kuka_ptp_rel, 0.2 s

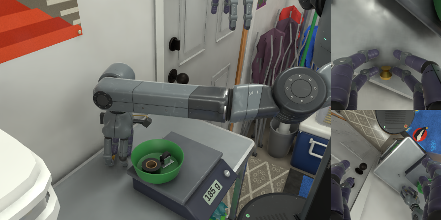R joints -5 138 28 119 -40 80 130, 428 -156 383, 0 0 -100, 0 100 0, 151, tips 22 -87 176, 22 87 176, -22 87 176, -22 -87 176. L joints 68 4 -52 33 -132 85 98, 807 29 21, 7 -1 -100, 24 97 0, 29, tips 22 24 176, 22 -24 176, -22 -25 176, -22 25 176. Torso joints 754. Camera 780 714 636, -14 -82 -55, -99 17 0

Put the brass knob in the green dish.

R: PTP_REL {A1 -0.03, A2 0.22, A3 0.19, A4 0.03, A5 0.15, A6 -0.05, A7 0.15}
L: PTP_REL {A1 0.33, A2 -0.73, A3 0.08, A4 -1.77, A5 -0.06, A6 -0.55, A7 -0.68}
L: GRIP(20.5)
L: SET_thumb({thumb_x 0.0, thumb_y -2.5, thumb_z 0.0})
L: SET_index({index_x 0.0, index_y 2.5, index_z 0.1})
L: SET_middle({middle_x 0.0, middle_y 2.1, middle_z 0.0})
L: SET_ring({ring_x 0.0, ring_y -2.1, ring_z 0.0})
